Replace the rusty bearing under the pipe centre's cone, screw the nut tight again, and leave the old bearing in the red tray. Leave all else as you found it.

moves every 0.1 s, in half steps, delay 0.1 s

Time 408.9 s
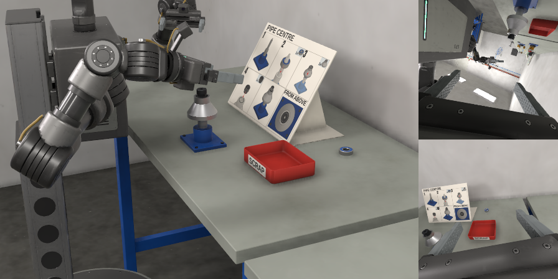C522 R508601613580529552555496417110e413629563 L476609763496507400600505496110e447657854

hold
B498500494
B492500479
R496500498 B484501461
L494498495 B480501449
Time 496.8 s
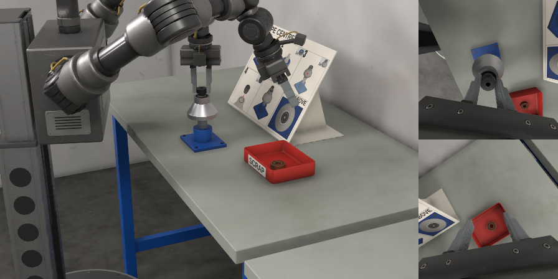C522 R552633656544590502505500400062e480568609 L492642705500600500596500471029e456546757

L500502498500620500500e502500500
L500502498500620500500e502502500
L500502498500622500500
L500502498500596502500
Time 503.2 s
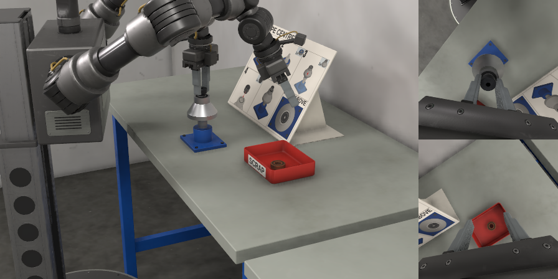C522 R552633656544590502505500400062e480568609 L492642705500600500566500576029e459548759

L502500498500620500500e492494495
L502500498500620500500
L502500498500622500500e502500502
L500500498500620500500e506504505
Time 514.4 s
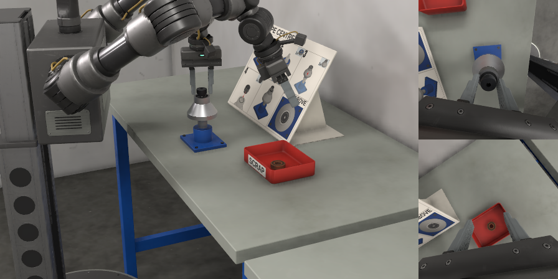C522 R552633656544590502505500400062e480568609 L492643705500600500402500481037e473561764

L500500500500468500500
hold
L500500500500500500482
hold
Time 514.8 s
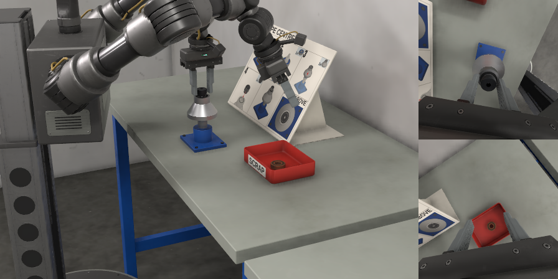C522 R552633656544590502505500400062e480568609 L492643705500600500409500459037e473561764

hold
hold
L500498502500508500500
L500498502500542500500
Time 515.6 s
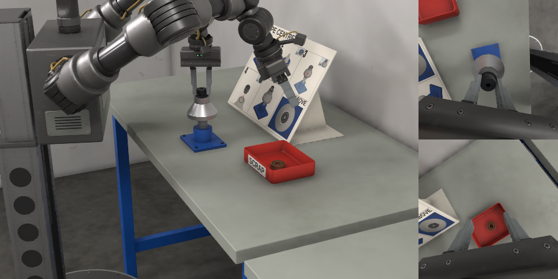C522 R552633655544590502505500400062e480568609 L492643705500600500401500514029e471559764

L502500502500610500500
L502500502500608500500e477476490
L502500502500608500500
L502500500500610498500
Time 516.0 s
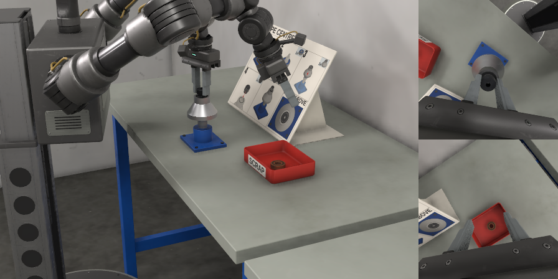C522 R552633656544590502505500400062e480568609 L492643705499600500438500578029e468555763

L502500500500610498500
L502500500500610498500
L502500500500608500500e473480485
L504500500500610500500
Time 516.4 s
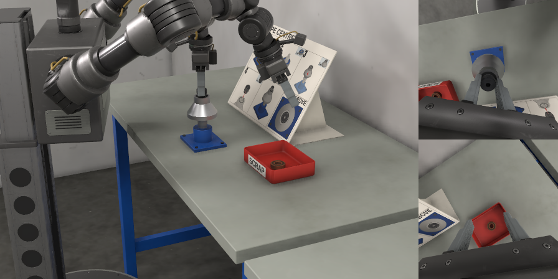C522 R552633656544590502505500400062e480568609 L492643705499600500518500598029e462550760

L502500500500610498500
L502500498498610498500
L502500498498610500500
L502500498500610500500e487494491
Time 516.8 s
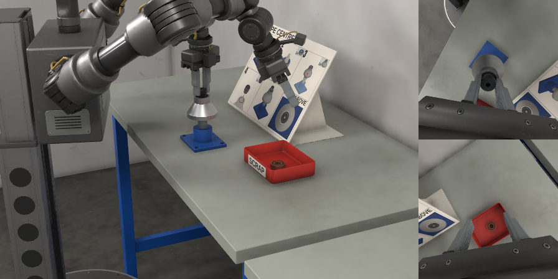C522 R552633656544590502505500400062e480568609 L492643705500600500581500558029e458547758

L502500498500610500500
L502500498500610500500e498500500
L502500498500604500500
L500500498500580500500e508504505
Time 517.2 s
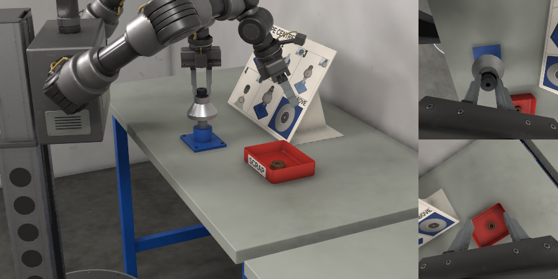C522 R552633656544590502505500400062e480568609 L492643705500600500599500487029e456547757

L500500498500552500500
L500500498500536500500
L500500498498532500500
L500500498500532500500
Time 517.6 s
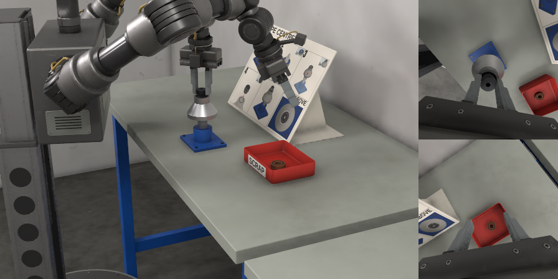C522 R552633656544590502505500400062e480568609 L492643705500600500592500460029e457547757

L500500498500530500500e502500500
L500500498500524500500
L500500498500518500500
L500500498500512500500e506504505
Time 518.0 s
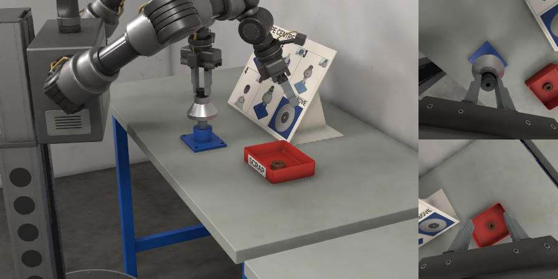C522 R552633656544590502505500400062e480568609 L492643705500600500583500444029e457547757

L500500498500512500500
L500500498500512500500
L500500498500512500500
L500500498500512500500
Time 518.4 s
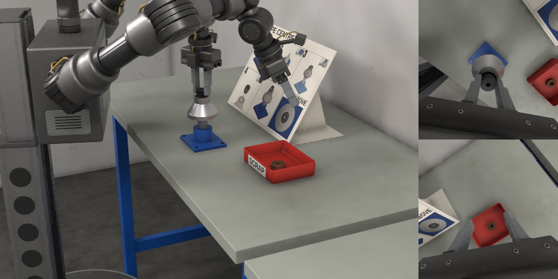C522 R552633656544590502505500400062e480568609 L492643705500600500579500438029e457547757

L500500498500512500500
L500500500500500500500
hold
hold
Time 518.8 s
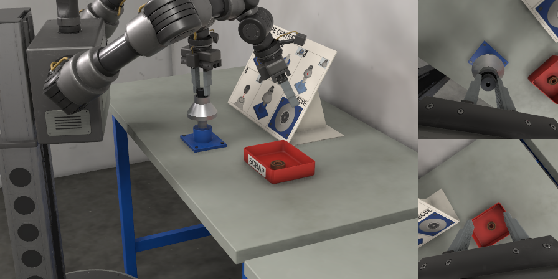C522 R552633656544590502505500400062e480568609 L492643705500600500577500436029e457547757

hold
hold
L500500500500498500523
hold
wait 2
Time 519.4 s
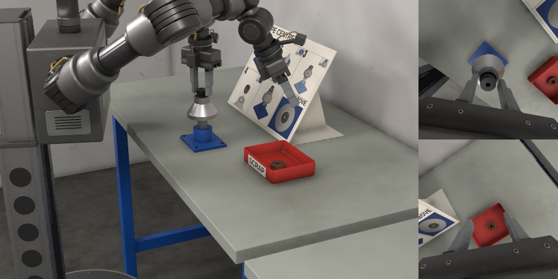C522 R552633656544590502505500400062e480568609 L492643705500600500578500437047e457547757

hold
L500488500
L500476500
L500458500495500493500
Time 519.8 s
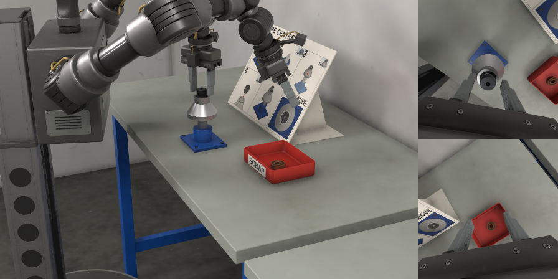C522 R552633656544590502505500400062e480568609 L493641705500600500578500437052e456546758

L498444502489500487538
L487434511482500478500
L474432522477500472500
L459438532475500471500
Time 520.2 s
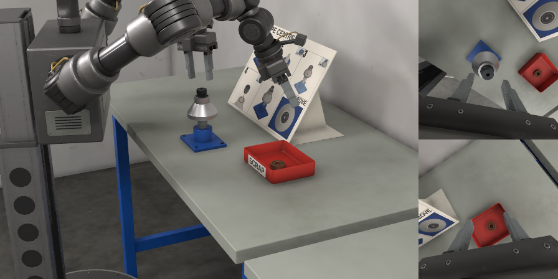C522 R552633655544590502505500400062e480568609 L490629707514598489577482438070e448539769

L450446539478500474500e450470608
L454462536484500480500e463484589
L469476527489500487500e484496563
L485490513495500493500e497500534
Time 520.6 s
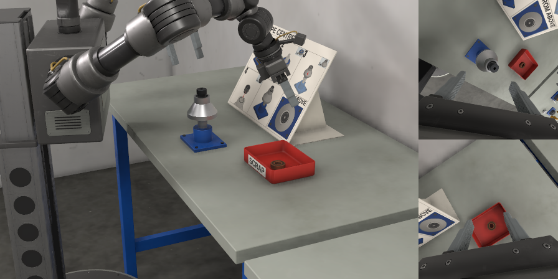C522 R551632656544590502505500400062e480568609 L482621713528593478573464441090e441535784

hold
L500500500
hold
hold
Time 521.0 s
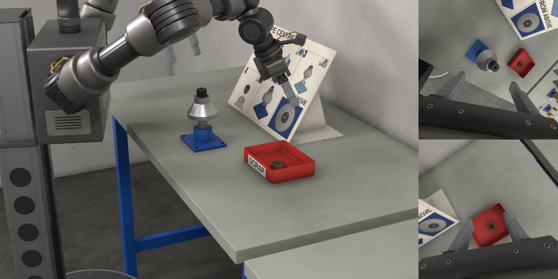C522 R552633655544590502505500400062e480568609 L481620714529593476572462442090e441535789

hold
hold
hold
hold
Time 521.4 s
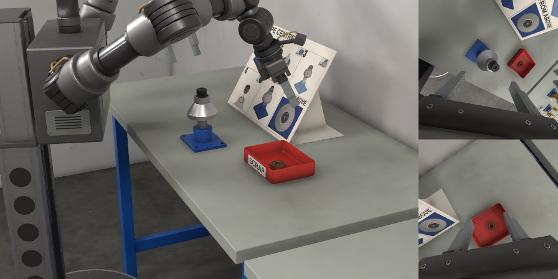C522 R552633656544590502505500400062e480568609 L481620714529593476572462442090e441535789

hold
hold
hold
hold
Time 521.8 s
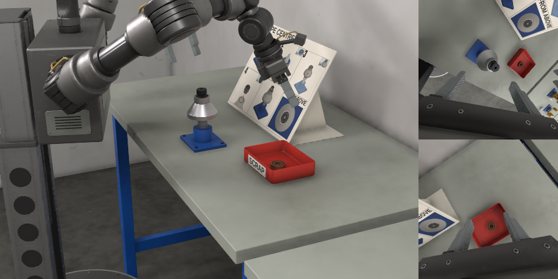C522 R552633656544590502505500400062e480568609 L481620714529593476572462442090e441535789

done
